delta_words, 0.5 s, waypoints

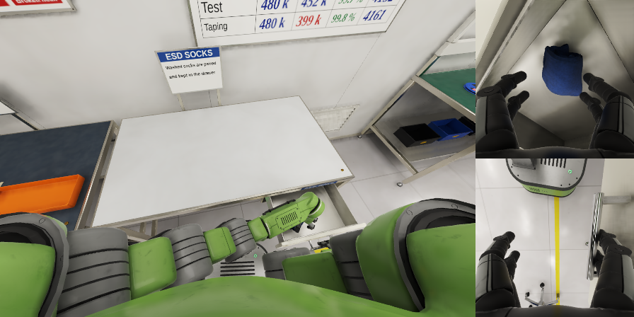R 430 875 15, -18 98 -4, -21 0 98, 126, tips 18 -71 147, 18 71 147, -18 71 146, -18 -71 147. L 310 830 192, 17 98 5, -83 12 55, 89, tips 18 53 147, 18 -52 146, -18 -52 146, -18 53 146. Base. Camera 1548, 0 83 55, 100 0 0

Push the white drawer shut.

R right 0 tipaway 0t500500500i500500500m500499501r500500500 L left 9 up 111 tipaway 0 open 1t500500500i500500500m500500500r500501500 B500500500
